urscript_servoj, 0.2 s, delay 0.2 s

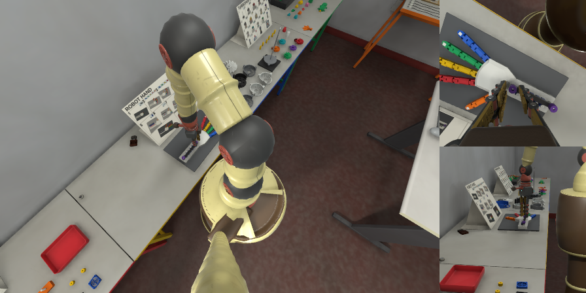R joints 15 9 47 110 0 13 130, 400 -99 73, 0 0 -100, -57 82 0, 30. Torso joints 253. Camera 14 144 971, 26 -31 -91, -77 -64 0
servoj([0.2651, 0.1540, 0.8290, 1.9250, 0.0073, 0.2300, 2.2658])
rq_move(198)
set_torso([0.253])

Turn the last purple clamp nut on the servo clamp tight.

servoj([0.2636, 0.1554, 0.8299, 1.9214, 0.0017, 0.2329, 1.7525])
